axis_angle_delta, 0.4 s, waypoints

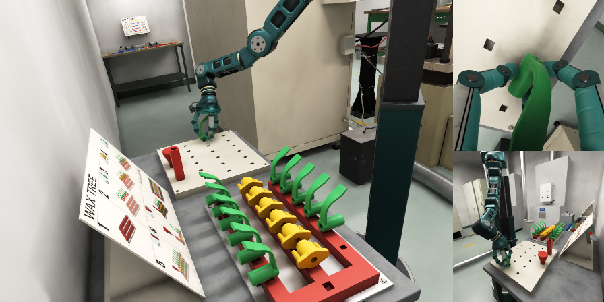R 553 79 901, 19 13 -97, 71 -70 4, 35, tips 0 -23 154, 23 13 154, -24 14 154. Base. Camera -58 1035 1369, 43 -78 -44, -90 -43 -13

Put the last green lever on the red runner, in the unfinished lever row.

position: 0.1 -0.2 0.8; rotation: -0.93 0.10 -0.36 0.1; gripper: 2.0; thumb: 0.0 1.7 -0.8; index: -0.7 -0.4 -0.2; middle: 0.6 -0.3 -0.1
base: 0.0 0.0 0.0
